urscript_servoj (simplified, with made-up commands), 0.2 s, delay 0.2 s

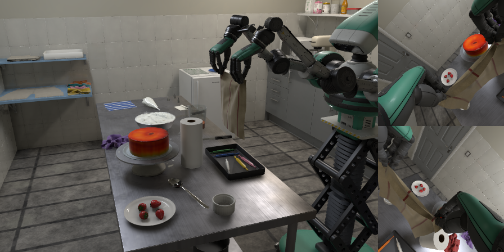R joints 99 -1 -26 39 31 -94 6, 653 -73 1338, -1 0 -100, 97 26 -1, 0, tips 15 41 124, 23 52 126, 3 47 125, -12 47 122, -28 49 109. L joints 96 2 -21 42 28 -96 2, 655 115 1339, 0 -1 -100, -97 26 0, 0, tips 13 -41 125, 22 -50 125, 4 -51 125, -12 -47 122, -28 -49 109. Torso joints 354. Base. Camera 1192 1209 1594, -28 -90 -34, -95 30 -1
right: servoj([1.7220, -0.0239, -0.4457, 0.6733, 0.5325, -1.6434, 0.0990])
right: rq_move(255)
right: set_thumb([0.015, 0.041, 0.124])
right: set_index([0.023, 0.052, 0.126])
right: set_middle([0.003, 0.047, 0.125])
right: set_ring([-0.012, 0.047, 0.122])
right: set_little([-0.028, 0.049, 0.109])
left: servoj([1.6835, 0.0268, -0.3601, 0.7298, 0.4811, -1.6763, 0.0287])
left: rq_move(255)
left: set_thumb([0.013, -0.041, 0.125])
left: set_index([0.022, -0.050, 0.125])
left: set_middle([0.004, -0.051, 0.125])
left: set_ring([-0.012, -0.047, 0.122])
left: set_little([-0.028, -0.049, 0.109])
set_torso([0.354])
set_base([0.000, 0.000, 0.0000])

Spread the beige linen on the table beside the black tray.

right: servoj([1.7231, -0.0243, -0.4456, 0.6699, 0.5325, -1.6418, 0.0978])
right: set_thumb([0.019, 0.076, 0.106])
right: set_index([0.019, 0.030, 0.116])
right: set_middle([0.005, 0.038, 0.121])
right: set_ring([-0.012, 0.048, 0.122])
left: servoj([1.6848, 0.0261, -0.3602, 0.7264, 0.4809, -1.6746, 0.0276])
left: set_thumb([0.019, -0.076, 0.107])
left: set_index([0.018, -0.029, 0.115])
left: set_middle([0.005, -0.041, 0.120])
left: set_ring([-0.012, -0.048, 0.122])
left: set_little([-0.028, -0.050, 0.109])
set_base([-0.004, 0.047, 0.0003])
